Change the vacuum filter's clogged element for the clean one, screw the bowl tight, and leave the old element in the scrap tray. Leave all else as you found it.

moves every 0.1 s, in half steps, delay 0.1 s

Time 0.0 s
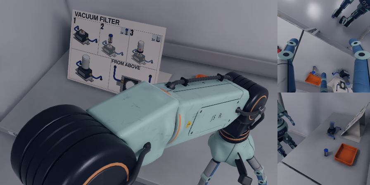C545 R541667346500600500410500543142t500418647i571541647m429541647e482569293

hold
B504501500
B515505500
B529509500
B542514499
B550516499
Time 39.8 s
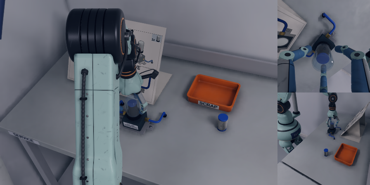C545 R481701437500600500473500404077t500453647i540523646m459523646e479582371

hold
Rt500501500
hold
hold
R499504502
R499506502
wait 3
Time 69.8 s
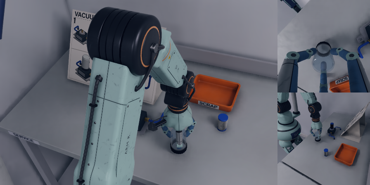C545 R518709404500600500502500600043t500470646i525515646m474514646e492577358

R500504500
R500510500
R500514500
R500514500
R499510502
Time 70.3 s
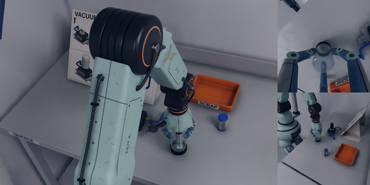C545 R518712404500600500502500600043t500470646i525515646m474514646e493578360

R499506502i470482482m530483483
R498506499
R498508499
hold
hold
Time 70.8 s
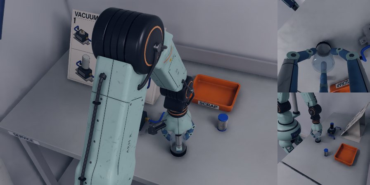C545 R518714404500600500502500600043t500470646i525515646m475515646e494579361

hold
R500502500
R500504500
R500504500
hold
hold
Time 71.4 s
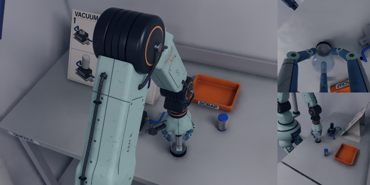C545 R518714404500600500502500600043t500470646i525515646m475515646e494579362

R500502500
R500504500
R500504500
hold
R500504500
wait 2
Rt500513495i483491493m516490493
R500502500t500501500i499500500m501500500
Rt500498500i502501500m498501500
Rt500496500i503502500m497502500
R500502500t500490500i510505500m491505500
Rt500481500i517510500m484509500
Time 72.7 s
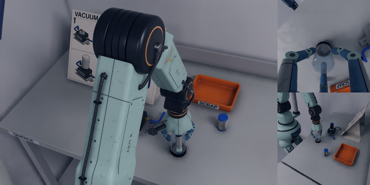C545 R518715404500600500502500600052t500465646i529517646m471517646e494580362

Rt500487500i514508500m487508500
Rt500493500i508505500m492505500
Ri502501500m498501500
hold
R500496500
R502480501
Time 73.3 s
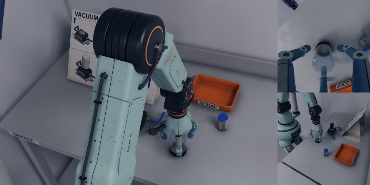C545 R518715404500600500502500600080t500452646i542524646m459524646e494579362

R502462501
R503454499
R501452498
R500454500
R497456503
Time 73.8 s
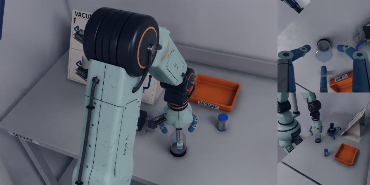C545 R518704404500600500502500600080t500452646i542524646m459524646e490574354

R486462512499494502500
R472468523500488500500
R466470527500488500500
R464470527500486500500
R461482532500484500500
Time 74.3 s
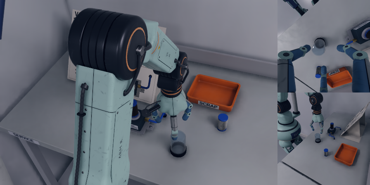C545 R512694409500600500494500600080t500452646i542524646m459524646e486572350

R456494539499482502500
R453498544499482502500
R453498542500482500500
R451496541500482500500
R452496539499482502500
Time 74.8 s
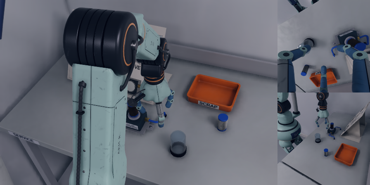C545 R500692420501600500477501597080t500452646i542524646m459524646e483574356

R454496540501482503500
R456496541502482501500
R454496540500482500500
R454496538500482500500
R465502531502486501500
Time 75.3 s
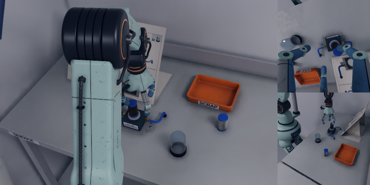C545 R487690431501600499461501592080t500452646i542524646m459524646e480577362

R477508520501490503500
R483512515499490502500
R484510516500492500500
R490506512
R497502503
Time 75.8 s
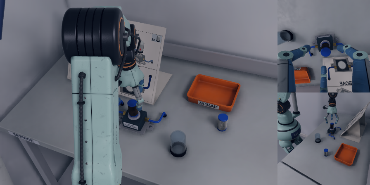C545 R481693437500600499452501588080t500452646i542524646m459524646e478579367

hold
hold
hold
R500510500
R502520501
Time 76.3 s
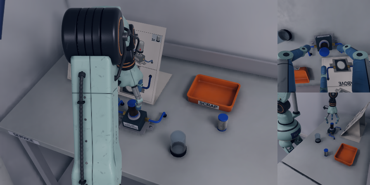C545 R481693437500600500453500588080t500452646i542524646m459524646e478579367

R501524503
R501524503
R500524500
R500522500
R498522499
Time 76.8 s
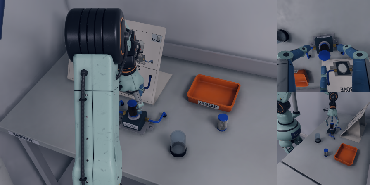C545 R481699437500600500453500588080t500452646i542524646m459524646e479582370

R498522499
R498514499
hold
hold
R500500500
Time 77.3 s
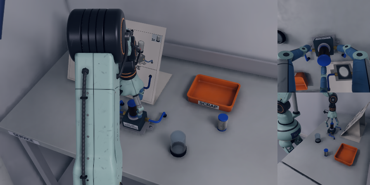C545 R481703437500600500453500588080t500452646i542524646m459524646e479583372

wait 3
Rt500505500i496497500m504498500
hold
Rt500505500i496498500m504498500
Rt500505500i496498500m504498500
Rt500505500i496498500m504498500
Rt500505500i496498500m504498500
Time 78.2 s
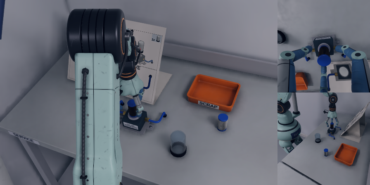C545 R481703437500600500453500588069t500458646i537521646m463521646e479583372

Rt500505500i496498500m504497500
Rt500504500i496498500m504497500
Rt500505500i496498500m504498500
Rt500504500i496498500m504498500
Rt500504500i496497500m504498500
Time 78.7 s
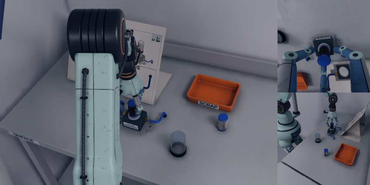C545 R481703437500600500453500588055t500466646i532518647m469518646e479583372

Rt500504500i496497500m504498500
Rt500504500i496497500m504498500
Rt500504500i496498500m504498500
Rt500504500i496498500m504498500
Rt500504500i496498500m504498500
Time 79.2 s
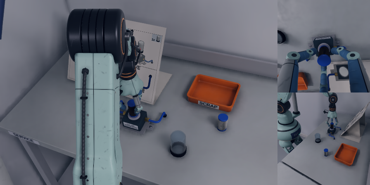C545 R481703437500600500453500588043t500472646i526515647m474515646e479583372

Rt500504500i496498500m504498500
Rt500504500i496498500m504498500
Rt500504500i496498500m504497500
Rt500504500i496498500
Rt500504500i496498500m504497500
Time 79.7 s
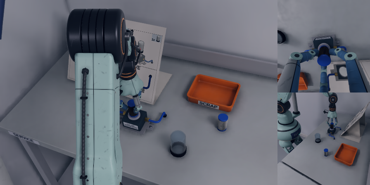C545 R481703437500600500453500588030t500478646i521512647m479512647e479583372

Rt500501500i499499500m501499500
Rt500506497i491495496m509495496
Rt500512494i484491491m516491491
Rt500516492i479488488m520488488
Ri481488489
Rm519489490
Rt500514494
R500498500500498500500
hold
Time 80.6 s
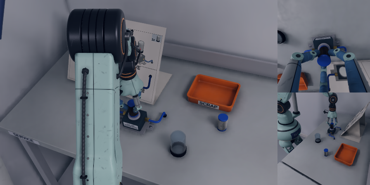C545 R481703437500600500452500588026t500480646i519511646m481511646e479583372

hold
hold
R503496499
R502494501
hold
R500494500
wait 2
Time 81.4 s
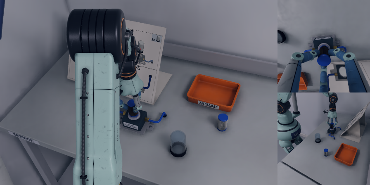C545 R481703437500600500452500588026t500480646i519510646m481511646e479583372

hold
R500500500
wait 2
R500496500
R500490500
R500486500
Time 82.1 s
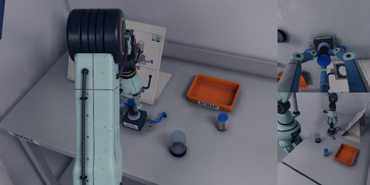C545 R481701437500600500452500588026t500480646i519510646m482511646e479582371

R500486500
R500488500
R500488500
R500482500t500515493i481490490
R498478499
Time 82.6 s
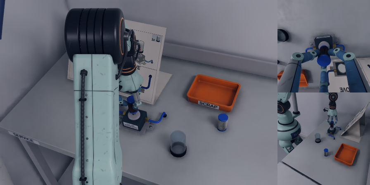C545 R481697437500600500452500588026t500480646i519510646m482511646e478581369

R498476499
R504476499
R523482501
R542488501
R551490499
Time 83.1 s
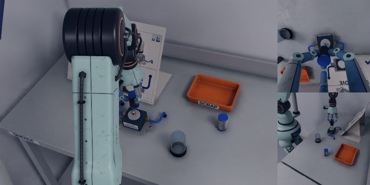C545 R486692437500600500452500588026t500480646i519511646m481511646e480579366

R547490498
R528494498
hold
hold
hold
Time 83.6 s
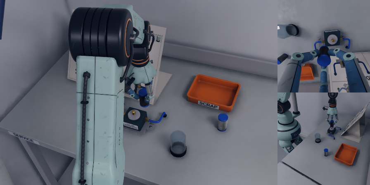C545 R492690437500600500452500588026t500480646i519511646m481511646e482579366

hold
R529502501
R558504502
R569504501
R569502501
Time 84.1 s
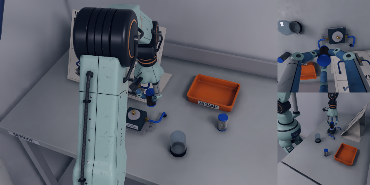C545 R502691437500600500452500588026t500480646i519511646m481511646e485580367

R567502500
R568504505
R567506519
R568508536
R570512543
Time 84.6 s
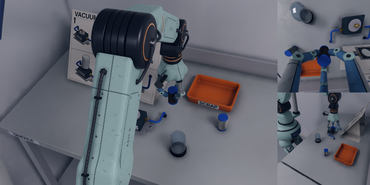C545 R521692441500600499452500588026t500480646i519511646m481511646e493586371

R573514542
R571516541i480491490
R567516540
R565516539
R563516541
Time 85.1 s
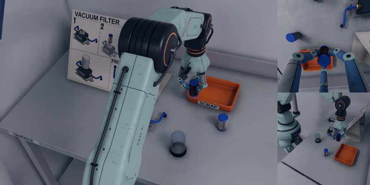C545 R540696452500600499452501588026t500480646i519511646m481511646e504599382

R553522538
R541528536
R536530532
R535530528
R523530520
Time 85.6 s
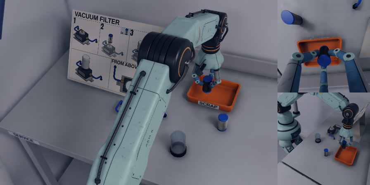C545 R552704461500600499452501588026t500480646i519511646m481511646e511615390

R509530511
R503528505
R503530503
R504532501
R503530503
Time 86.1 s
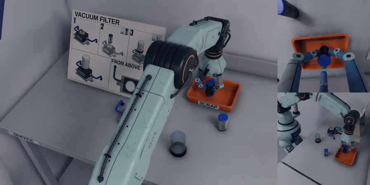C545 R554712463500600499452500588026t500480646i519511646m481511646e513621392

hold
R500506500
hold
hold
hold
R499502502
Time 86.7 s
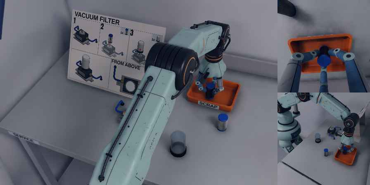C545 R554714463500600500452500588026t500480646i519511646m481511646e513622392

R499504502
R499506502i481490490
R500506500
hold
R500502500
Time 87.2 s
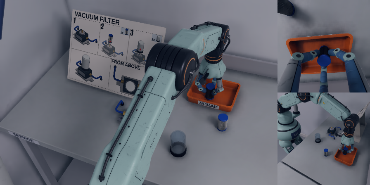C545 R554716464500600500452500588026t500480646i519511646m481511646e513623393

hold
hold
R502504501
R502506501
hold
R500506500
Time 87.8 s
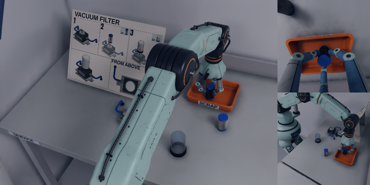C545 R554716464500600500452500588026t500480646i519511646m481511646e513623393

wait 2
R500504500t500507497i490494496m510494496
Rt500499500i499500500m501500500
R500502500t500498500i502501500m498501500
Rt500496500i503502500m497502500
R500504500t500489500i509505500m491505500
Rt500476500i521512499m479512499
Rt500480500i517510500m483510500
Rt500487500
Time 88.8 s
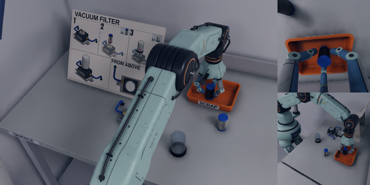C545 R554716464500600500452500588058t500463646i532518646m468519646e513624393

Rm496502500
Ri501500500
R500498500
R499486502
R499474502
